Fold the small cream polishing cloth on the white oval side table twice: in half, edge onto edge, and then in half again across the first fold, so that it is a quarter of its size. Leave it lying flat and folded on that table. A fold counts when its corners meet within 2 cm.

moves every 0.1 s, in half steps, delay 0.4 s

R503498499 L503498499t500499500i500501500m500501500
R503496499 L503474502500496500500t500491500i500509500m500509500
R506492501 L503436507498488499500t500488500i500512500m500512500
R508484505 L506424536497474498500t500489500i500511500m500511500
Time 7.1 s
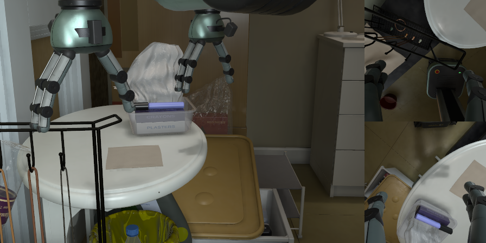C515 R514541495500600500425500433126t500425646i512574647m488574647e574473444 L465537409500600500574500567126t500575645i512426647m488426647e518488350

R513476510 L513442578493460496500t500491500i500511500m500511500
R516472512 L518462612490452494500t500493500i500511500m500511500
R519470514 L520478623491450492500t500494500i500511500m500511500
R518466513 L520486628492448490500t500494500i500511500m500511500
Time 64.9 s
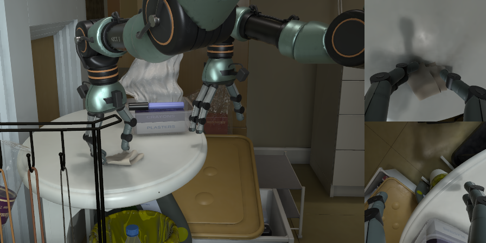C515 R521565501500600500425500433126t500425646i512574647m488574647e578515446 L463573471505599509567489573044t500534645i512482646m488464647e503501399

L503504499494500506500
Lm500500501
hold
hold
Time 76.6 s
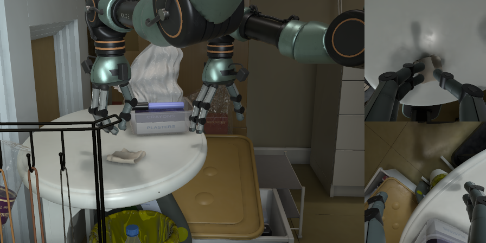C515 R521565501500600500425500433126t500425646i512574647m488574647e578515446 L464560472500600503566498575014t500522646i512491647m488491646e506499402

L482464456511510486500
L483466459510510487500
L487472464509508489500
L493484477504504493500
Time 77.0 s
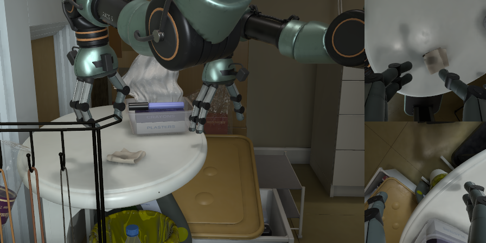C515 R521565501500600500425500433126t500425646i512574647m488574647e578515446 L461553463509599511570486570046t500532646i512469647m488469647e504506395

L498492492
hold
hold
hold
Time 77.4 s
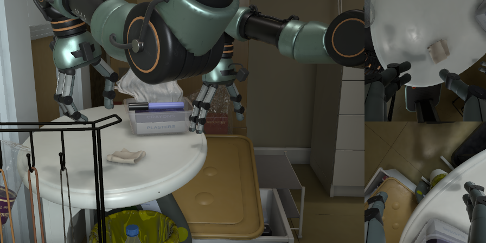C515 R521565501500600500425500433126t500425646i512574647m488574647e578515446 L458547455518597517572475564048t500533646i512468647m488468647e498509387

hold
L502500501
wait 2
L501498498
hold
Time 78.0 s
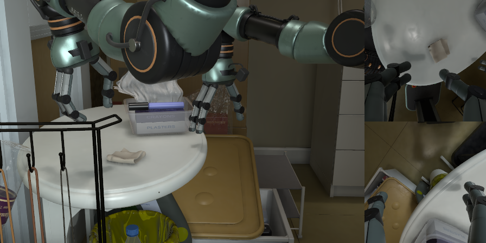C515 R521565501500600500425500433126t500425646i512574647m488574647e578514446 L457546455519597517572474564048t500533646i512468647m488468647e497509386

hold
hold
hold
hold
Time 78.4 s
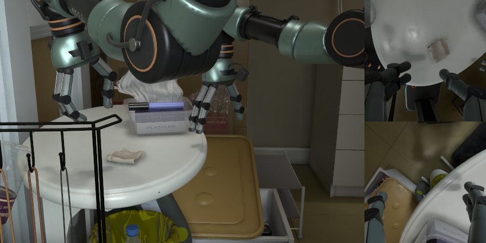C515 R521565501500600500425500433126t500425646i512574647m488574647e578515446 L457546455519597517572474564048t500533646i512468647m488468647e497509386

hold
hold
hold
hold
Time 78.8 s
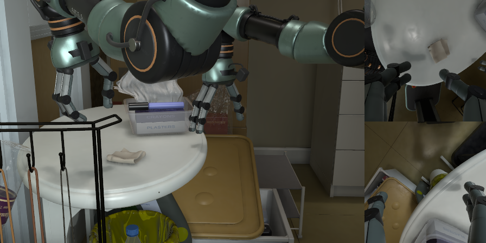C515 R521565501500600500425500433126t500425646i512574647m488574647e578515446 L457546455519597517572474564048t500533646i512468647m488468647e497509386

hold
hold
hold
hold
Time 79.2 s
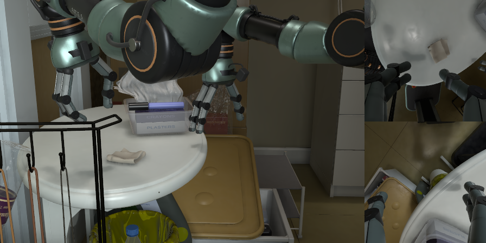C515 R521565501500600500425500433126t500425646i512574647m488574647e578515446 L457546455519597517572474564048t500533646i512468647m488468647e497509386

done
